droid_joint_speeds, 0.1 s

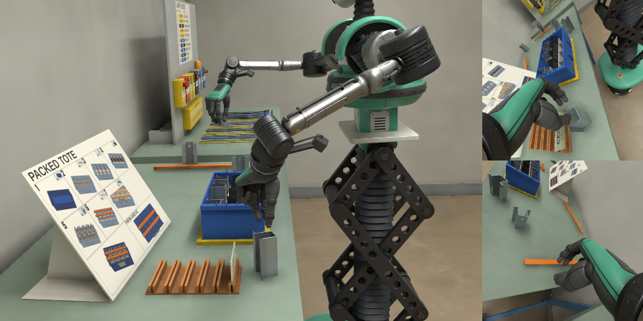R joints 46 70 -42 90 104 -68 -51, 481 -342 177, 0 0 -100, 50 87 0, 24, tips 15 27 124, 23 66 125, 6 67 125, -10 40 66, -21 40 59. L joints 54 99 -78 78 140 -72 -106, 302 552 123, 0 1 -100, -34 94 1, 24, tips 15 -27 124, 23 -66 125, 6 -66 125, -10 -40 66, -21 -39 59. Torso joints 357. Base. Camera 278 1549 507, 7 -97 -25, -100 -6 -4

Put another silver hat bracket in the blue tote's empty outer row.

[0.00, 0.00, 0.00, 0.00, 0.00, 0.00, 0.01, 0.75, 0.000, 0.000, 0.000, 0.000, 0.000, 0.000, 0.000, 0.000, 0.000, 0.000, 0.000, 0.000, 0.000, 0.000, 0.000, -0.07, -0.13, -0.11, -0.08, 0.06, 0.16, -0.11, 0.81, -0.001, -0.052, 0.000, 0.000, 0.041, 0.000, 0.000, 0.051, 0.000, 0.000, 0.000, 0.000, 0.000, 0.000, 0.000, 0.000, 0.000, 0.000, 0.00]
